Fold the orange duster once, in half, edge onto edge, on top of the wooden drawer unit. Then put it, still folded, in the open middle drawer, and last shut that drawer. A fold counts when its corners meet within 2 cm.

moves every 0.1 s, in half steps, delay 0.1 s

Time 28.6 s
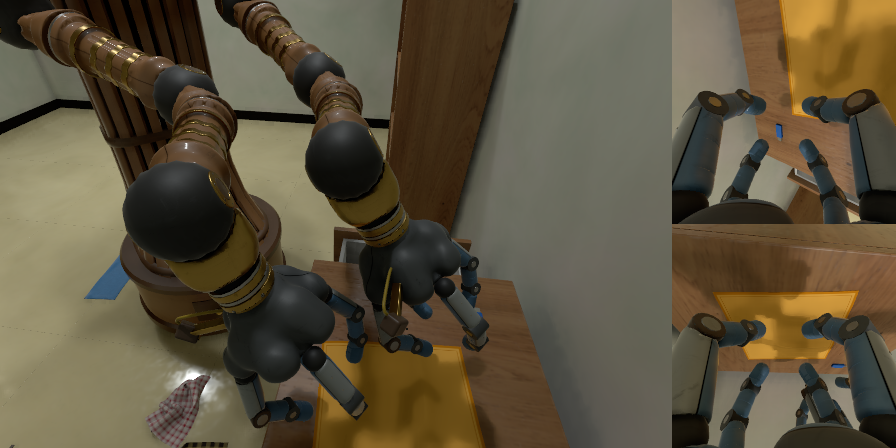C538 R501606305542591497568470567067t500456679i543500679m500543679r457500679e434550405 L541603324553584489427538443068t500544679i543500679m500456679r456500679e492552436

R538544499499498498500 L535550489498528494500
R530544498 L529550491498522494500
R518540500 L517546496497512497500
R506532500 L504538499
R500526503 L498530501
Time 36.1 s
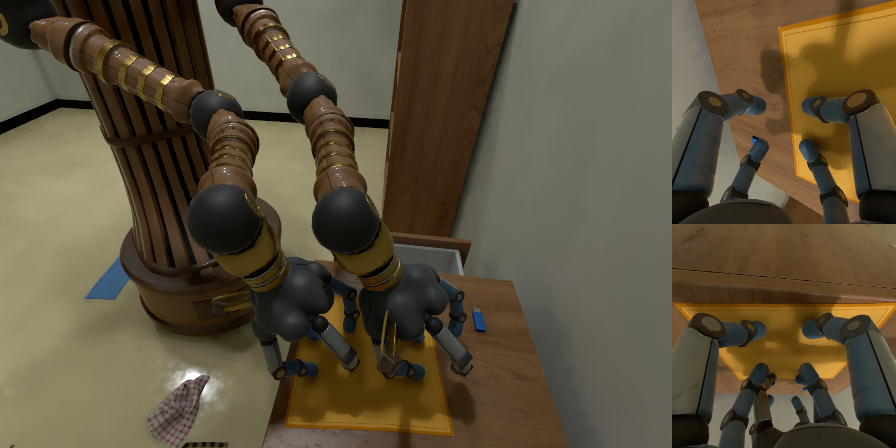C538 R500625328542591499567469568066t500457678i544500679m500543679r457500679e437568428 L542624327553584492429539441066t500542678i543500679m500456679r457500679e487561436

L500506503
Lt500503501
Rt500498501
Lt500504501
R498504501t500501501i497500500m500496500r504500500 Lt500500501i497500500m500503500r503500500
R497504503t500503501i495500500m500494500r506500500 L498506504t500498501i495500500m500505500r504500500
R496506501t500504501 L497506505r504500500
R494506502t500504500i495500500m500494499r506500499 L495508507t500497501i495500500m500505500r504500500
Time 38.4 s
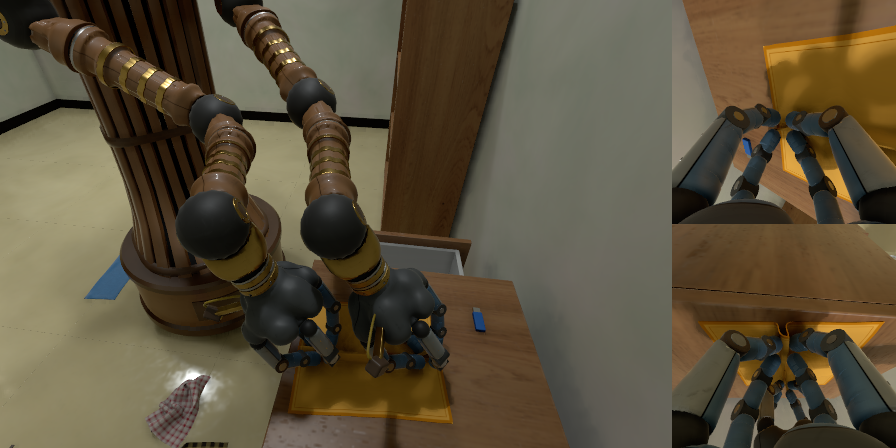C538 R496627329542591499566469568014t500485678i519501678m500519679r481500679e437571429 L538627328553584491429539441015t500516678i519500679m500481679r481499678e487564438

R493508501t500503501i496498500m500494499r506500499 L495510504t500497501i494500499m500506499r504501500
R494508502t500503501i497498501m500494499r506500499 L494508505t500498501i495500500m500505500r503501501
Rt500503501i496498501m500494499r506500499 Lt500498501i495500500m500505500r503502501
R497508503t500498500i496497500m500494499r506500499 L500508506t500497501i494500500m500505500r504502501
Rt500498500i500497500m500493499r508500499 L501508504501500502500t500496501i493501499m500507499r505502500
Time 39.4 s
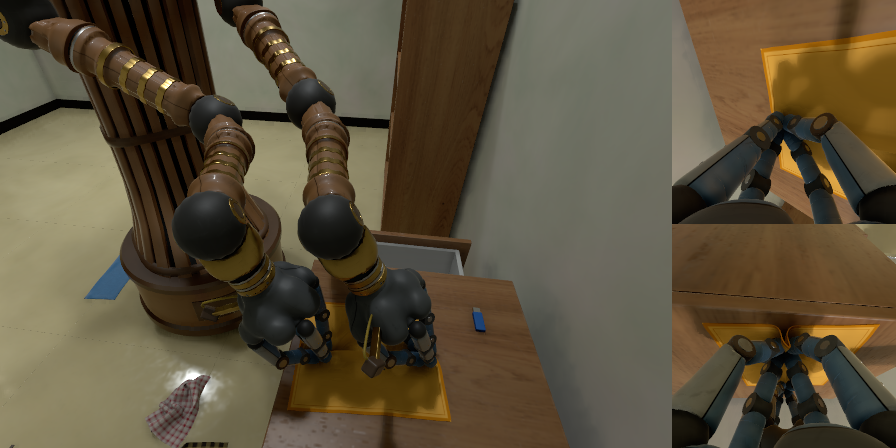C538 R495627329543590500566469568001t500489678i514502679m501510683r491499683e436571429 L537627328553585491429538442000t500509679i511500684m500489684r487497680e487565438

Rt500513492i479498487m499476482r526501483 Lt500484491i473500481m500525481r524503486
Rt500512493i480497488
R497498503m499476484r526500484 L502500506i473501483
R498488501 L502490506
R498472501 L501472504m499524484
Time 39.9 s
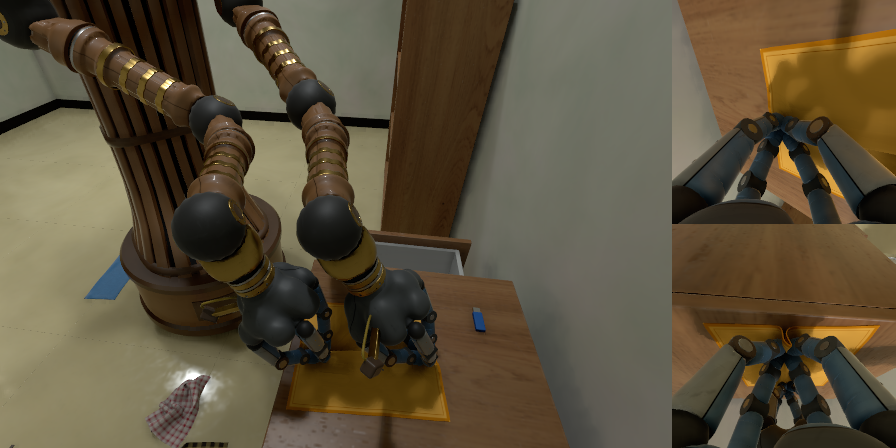C538 R495627329543591500566469568000t500490678i513503678m501509681r491500682e436571429 L537627328552585492429538442000t500507679i511499682m501490681r488496680e487565438

R500454503t500508496i486497493m499482489r520500489 L496454501t500488493i476501486m499521487r520504489
R501440502497500500500t500505497i490497495m499487492r515500492 L496440498498500501500t500492496i482501490m499516491r514504493
R504432499496502501500e513466494 L498432494t500493496i484501491m499514492r512504494
R503446497t500505497 L499446496
R502474499t500506497i489498494m499486492r516501491 L497474497499500498500i483501491
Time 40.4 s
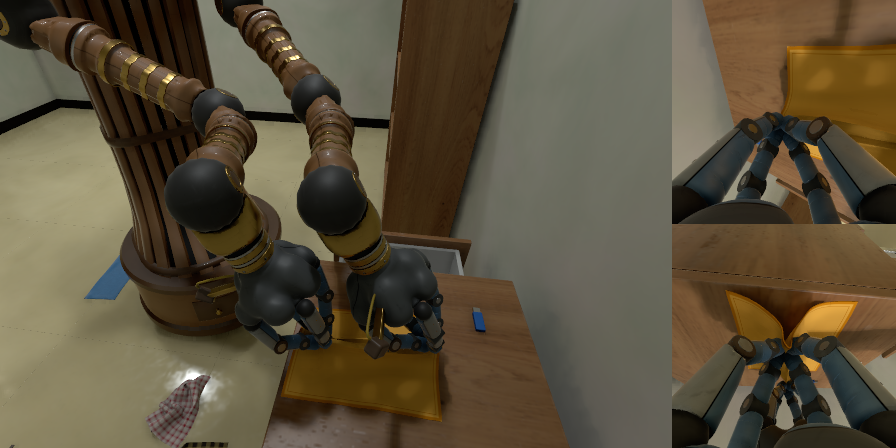C538 R496613328542591498567471568001t500489678i513502679m501510681r490499683e439565430 L537613327552585491428537441000t500507679i512499683m501489681r488496680e490560437

Li482501491m499515491r513504493
Ri490498495m499487493r515501492 L498498501500500500500i483501491m499514492
R498498501
Li483501491
hold
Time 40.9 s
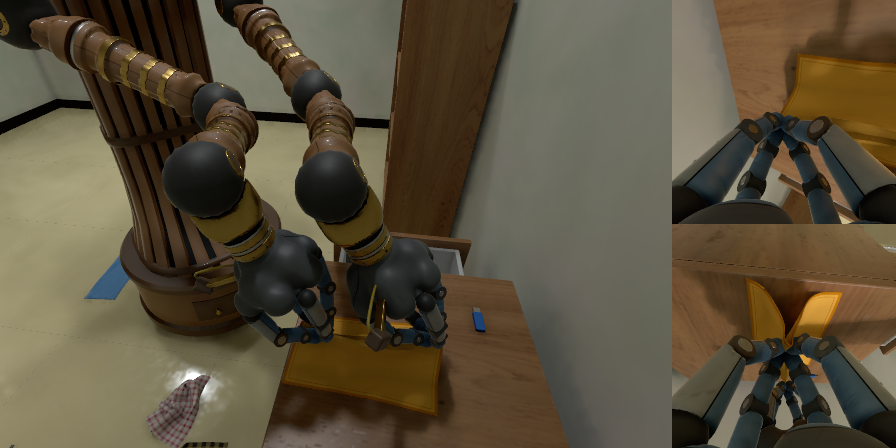C538 R496612328542591498567471568001t500489678i513502679m501510681r490499683e439565430 L537612327552585491428537441000t500507679i512499683m501489681r488497680e490560437

hold
R503464497494504500500 L499464490494506500500
R508430494492508499500 L500430479490510501500
R510418494487512500500i489498494m499486492r516501491e512468508 L505416478486512502500i482501491m499515492e521472503
R512434495486514502500i490498495m499487493r515501492e511478517 L507434481486512502500i483501491m499514492e524482513
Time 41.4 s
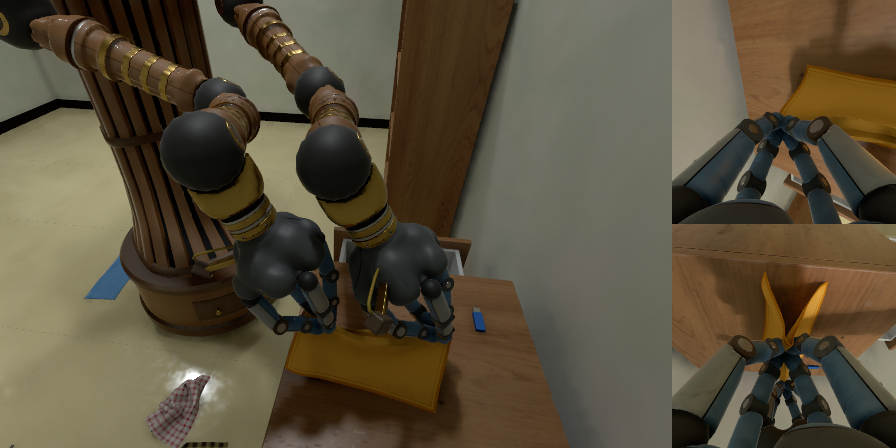C538 R497600327542590490571475566001t500489678i513502679m501510681r490499683e441561432 L537600322551584482424533443000t500507679i512499683m501489681r488497680e493557438

R513476515483508501500i489498494m499486492r516501491e504510536 L511478504483508501500i482501490m499515491
R510518533481502503500t500508496i487498493m499484491r519501490 L508518528480504501500
R508540546481500503500t500509495i485498492m499482489r521501489 L506540544480502501500t500491495i480501489m499517490r515503491
R506540550483502501500t500506497i490498495m499487493r515501492 L506542550483500501500t500489494i478501488m499519489r517503490
R504538551483502501500 L506540553484500503500t500488493i476501486m499521487r519503489
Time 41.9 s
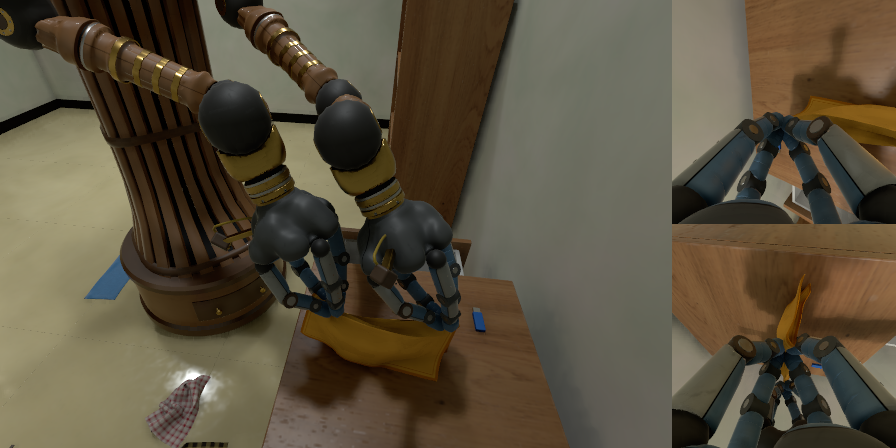C538 R501603335539588474574486566001t500489678i513502679m501509681r490499683e440571447 L540603329549581466422523442000t500507679i512499683m501490681r488497680e503572454

R504534554483500501500e476552565 L506536556484500503500t500487492i474501484m499523485r521503487
R504532557484500503500e475548563 L507534557486500502500t500486491i472501483m499525484r523503486
R505532559486500502500e473548560 L506532556486500502500
R504534557486500502500e467550557 L506532556486500502500
R506532556486500502500e463548552 L506532556486500502500
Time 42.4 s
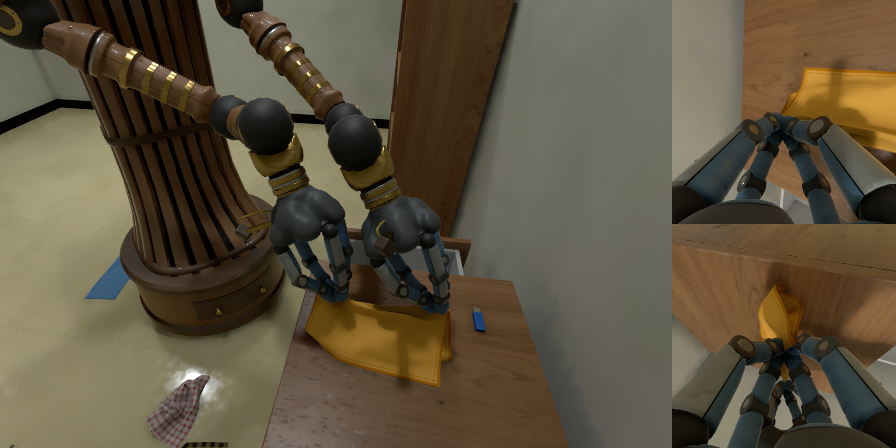C538 R502612349538584461574498567001t500489679i513502679m501510681r490500683e432585466 L542612344546576454421512440000t500507679i511499683m501490681r488497680e507592474

R504528551488500502500e467538544 L504530551490500501500t500488493i475501486m499522487r520503488
R502528546493500501500 L505528546494500500500t500487492i473501484m499523485r522503487
R503528540 L505528540t500488493i475501485m499522487r520503488
R503528537 L504528539t500492496i482501490m499516491r514503492
R502524533 L503524531t500493496i484501491m499514492r512503493e495518528
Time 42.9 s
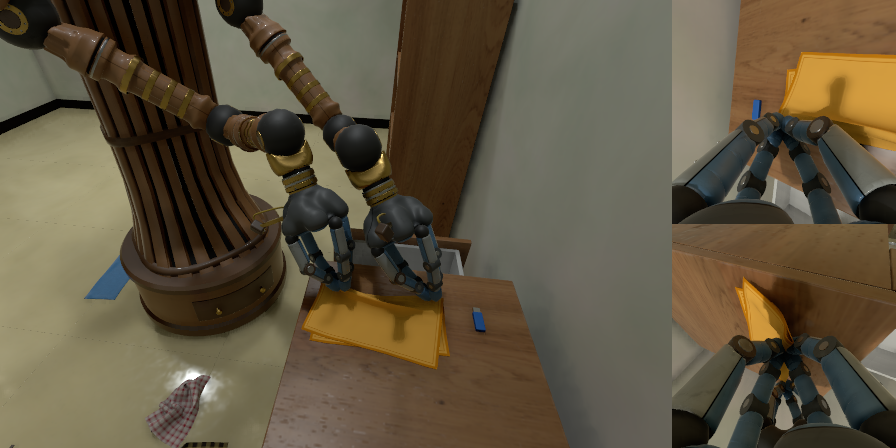C538 R504620360537582456574502567001t500489679i513502679m501510681r490500683e425592475 L544620355546573450421508439000t500507679i511499683m501490681r488497680e504602487

R502518527 L501520526t500493496e498514523
R500514518 L501512520
R499510514 L499510514
L501504507501498502500
L498500501
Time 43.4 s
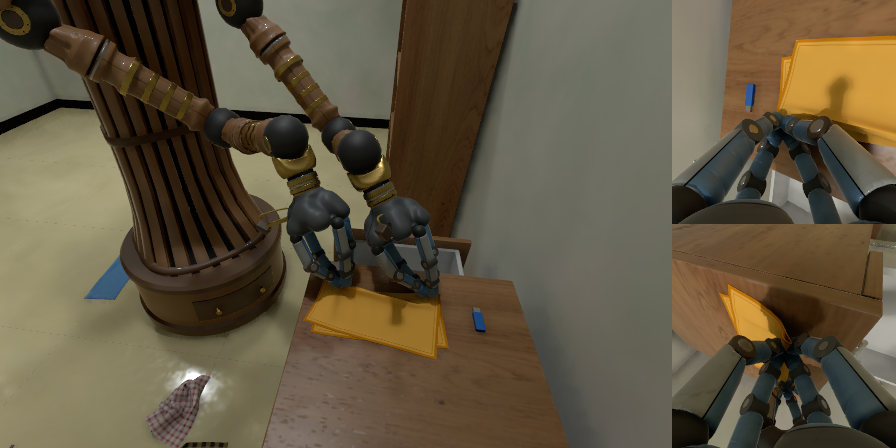C538 R505624366537582456574502567001t500489679i513502679m501510681r490500683e422596479 L545624361546574450421508439000t500507679i512499683m501490681r488497680e503607493

L497496500500500500500
R498498501 L497498500
hold
R503496503t500500499i496498497m499495495r507501495 L501496502t500500498i491501494m499506495r505503496
R505494506t500487500i510498499m499512499r490500497 L505492506t500513500i512501499m499489498r490503498
R506494508t500481501i520498500m499523499r480501498 L508492506t500524500i521500497m499474501r478503500
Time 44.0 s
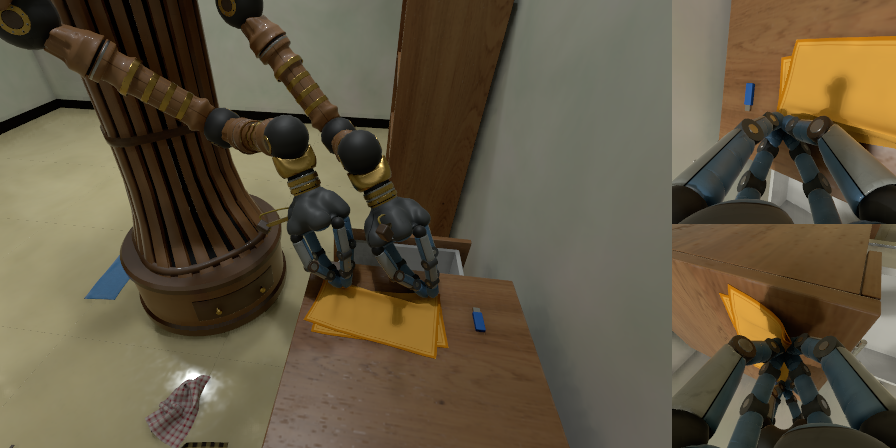C538 R505624366537582456574502567001t500489679i513502679m501510681r490499683e422596479 L545624361546574451421508439000t500508679i512500683m501490681r488497680e503607493

R506494508t500477502i520499501m499525501r479501498 L506492508t500522501i524500499m499476499r478501500
R508494509t500487500m500517500r481500499e508488503 L505492509t500515500i516500498m500484500r485500501
R508492512r490500499 L506490510i507500499
R507492515i502500500 L507490515
R506492516 L507490518t500501500
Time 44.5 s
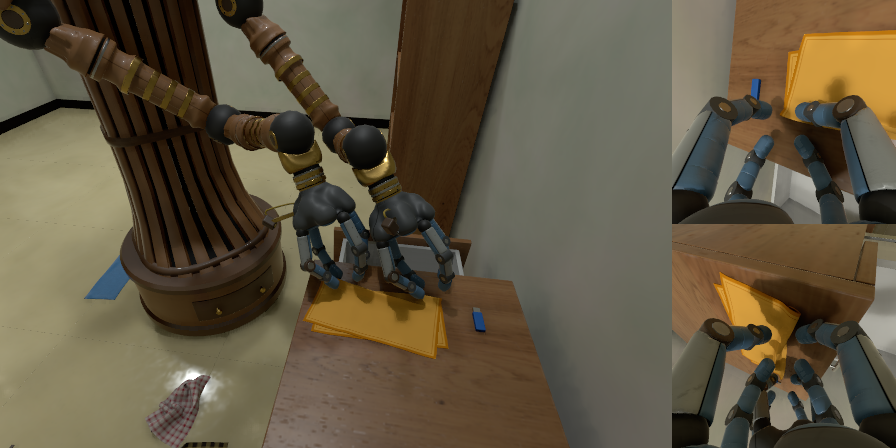C538 R508623369537582456574502567049t500465679i534500679m500534679r466500679e423594481 L548622363546574451421508439048t500534679i534500679m500466679r466500679e504607495

R505490512501500502500 L506488510503500500500
R504486505507500502500 L505486503508498503500
R502484493515502505500 L505484493516498510500
R498484486523502509500 L504484486524496513500e536434440
R496484480528502511500 L503482479529496515500
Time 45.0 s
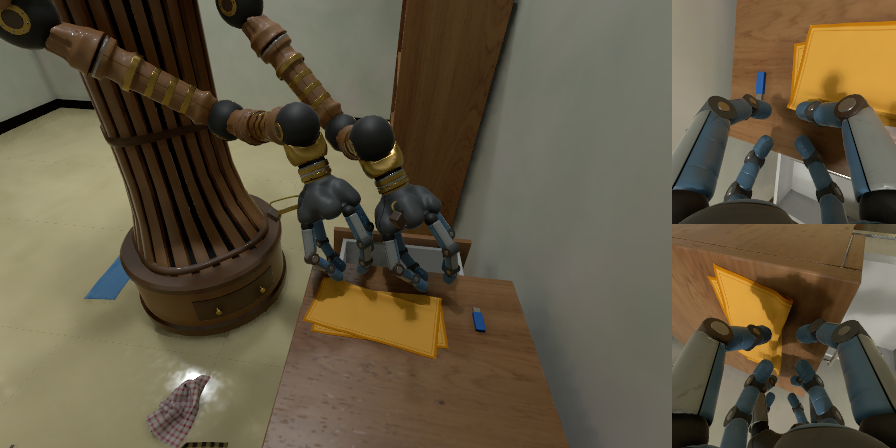C538 R509620370534586463575500566050t500465679i535500679m500535679r466500679e429587477 L550620364543580458422509439049t500534679i535500679m500466679r466500679e509599488

R496482477530504511500 L500480476531496515500
R496480474530504511500 L499478474533496517500
R496478474529502509500e544430428 L501478473530496517500
R496480477525502508500 L500480476526496515500
R497482481519502507500 L499484480522496510500
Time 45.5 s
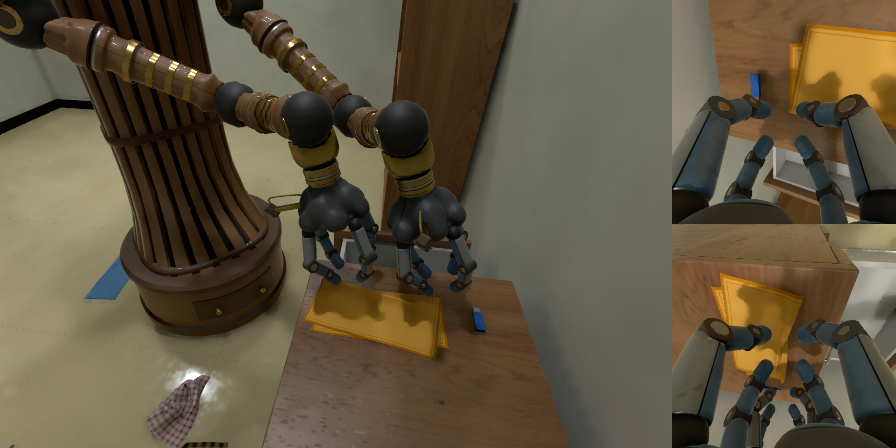C538 R508617365525596484577490563050t500465679i535500679m500535679r466500679e439573464 L550616359532593482422515439049t500534679i535500679m500466679r466500679e512581470

R495488485515502505500 L498488486516496507500
R497492490511502504500 L499490490511498507500
R498496494507500502500 L499492496505500503500
hold
hold
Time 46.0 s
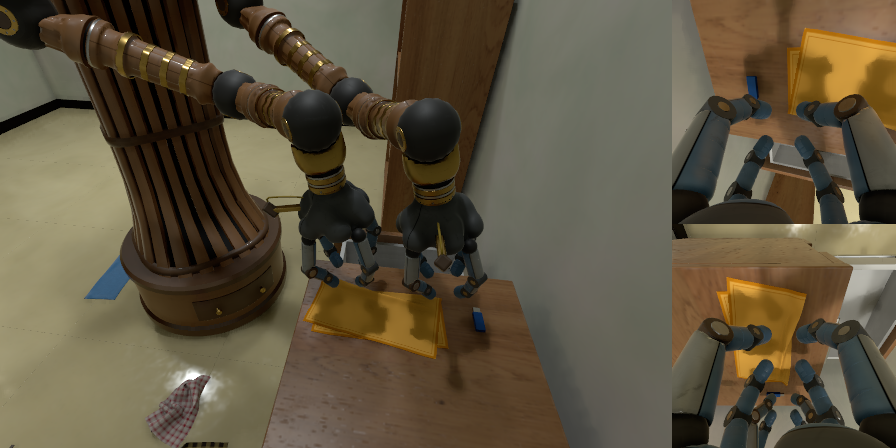C538 R508614362520598497578486560050t500465679i535500679m500535679r466500679e442564453 L550614356526597496422518440049t500535679i535500679m500466679r466500679e509569458

hold
L498498501500500500500
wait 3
R497498500
hold
hold
R491502484497500497500 L491502492500500497500
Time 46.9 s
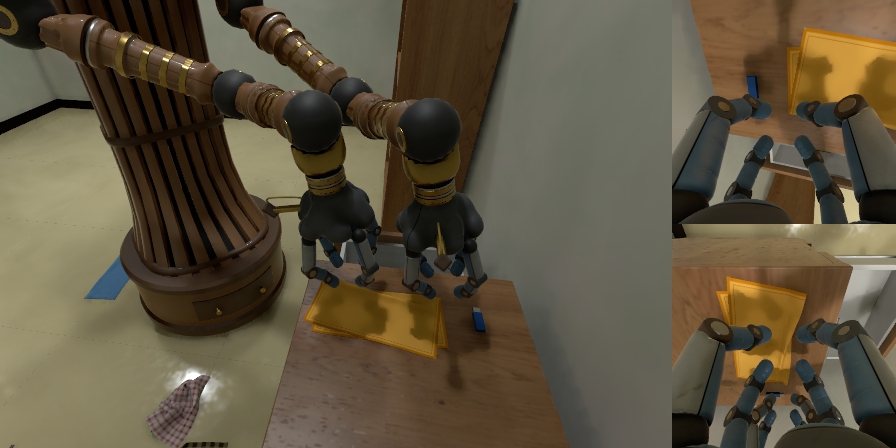C538 R508614362520598497578485561050t500465679i535500679m500535679r466500679e442564453 L550614356526597496422518440049t500535679i535500679m500466679r466500679e509569458

R482508463495500494500 L482506482499502496500
R473512441494498490500 L472512471498504491500
R469516427494498487500e492514462 L469514466497504490500e483502483
R464518421493498485500e492514460 L465516462497504490500
R463516423490498485500e490518461 L469516464497504490500
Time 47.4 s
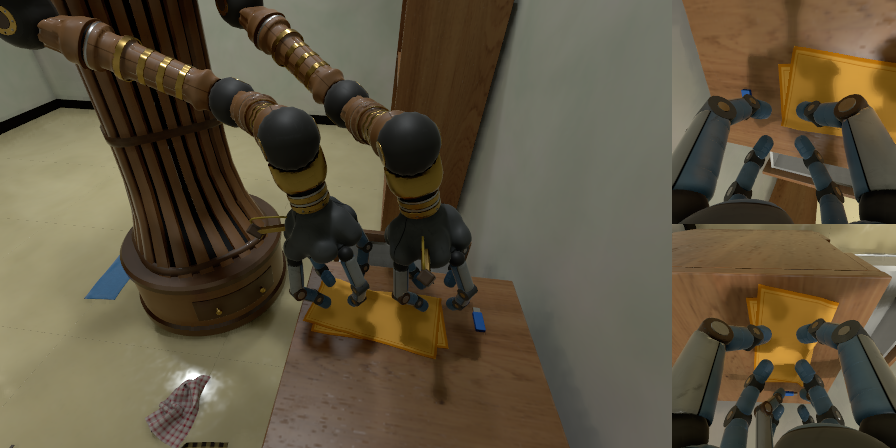C538 R503617350527596493577483562050t500465679i535500679m500535679r466500679e441568448 L545617350530595494422521441049t500535679i535500679m500466679r466500679e506570455

R470516437491498487500 L474516470496504493500
R478514453492498491500 L479514478498504494500
R487516472 L487516488
R492516488 L490516495
R497514497 L496514498499500498500
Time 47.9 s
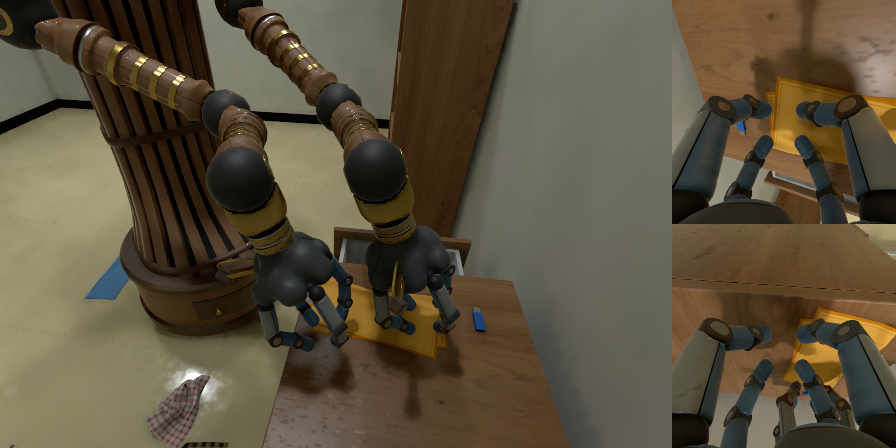C538 R497622334536593488573480565050t500465679i535500679m500535679r466500679e438573441 L540622342536593491422525443049t500535679i535500679m500466679r466500679e501571451

R498512501 L497512500
R498510501 L498510501
R498508501 L498506501
L498502501
hold
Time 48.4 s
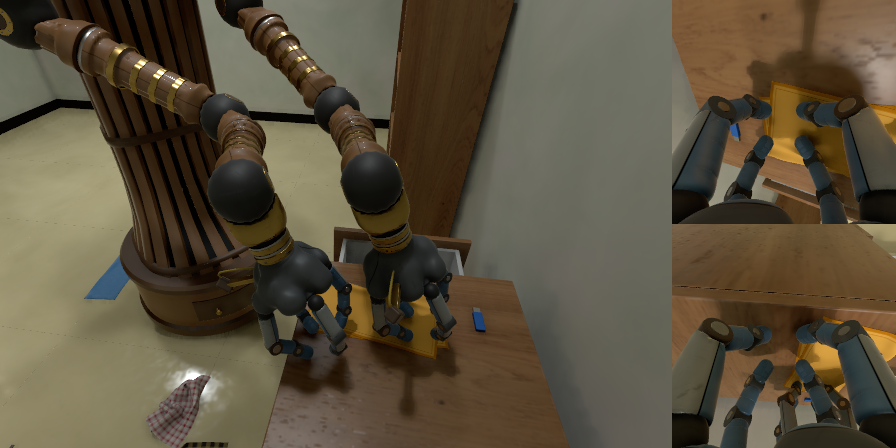C538 R497625334536593488574480565050t500465679i534500679m500535679r466500679e437574441 L539625342537593491422525443049t500535679i535500679m500466679r466500679e501572452

R497500500
hold
Ri502499500
hold
Ri502499501
Ri502499501 L497498500t500501500r499500500
hold
Ri503498501
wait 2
Ri503498502 L498498501
R498502501 L500498503500498500500
L502498506500494500500
Ri504498502 L505498506500492500500
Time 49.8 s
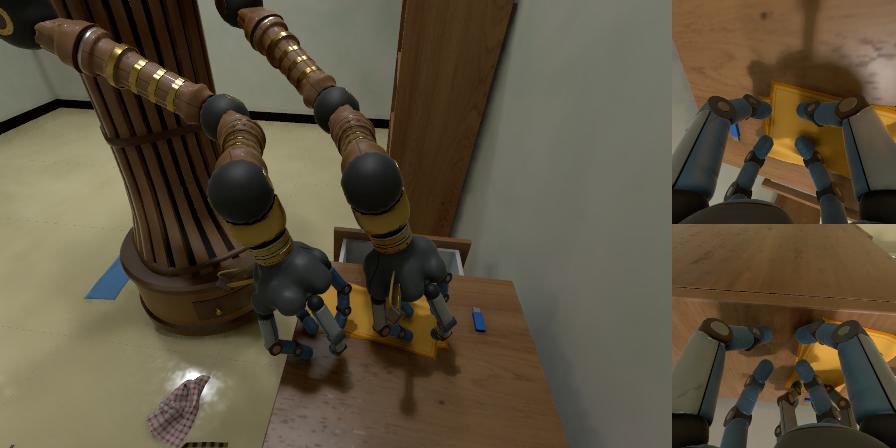C538 R497626334535593488574480565050t500465679i533500678m500535679r466500679e437574441 L540625342537593491423525442050t500535679i535500679m500466679r465500679e501572452

R499502498 L505498506500492500500
R499502498499500498500i505499502 L504498507500492500500
L504498507500492500500
L504498507502494499500
Ri505498502 L502498506502494499500
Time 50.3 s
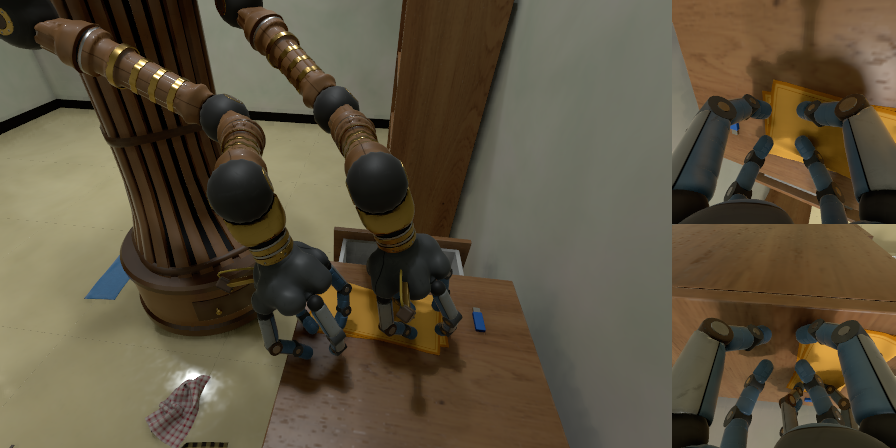C538 R497625334536593488574480565050t500465679i534500679m500535679r466500679e437574441 L542625344537593494427525436050t500535679i535500679m500466679r465500679e500572451

hold
hold
Ri506498502 L498498501
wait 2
L500498503499498498500
L501498504499496498500
Ri506498502 L501498504500494500500
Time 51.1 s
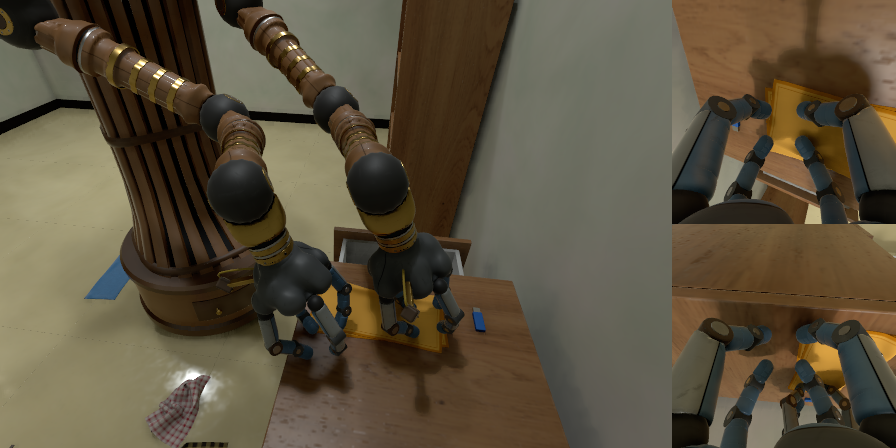C538 R497625334536593488574480565050t500465679i534500679m500535679r466500679e437574441 L542625345538593495429525434050t500535679i535500679m500466679r465500679e500572451

L504498505500492500500
L504498507500492500500
L505498509500490500500
L505498509500490500500
Ri507498503 L504498507500492500500
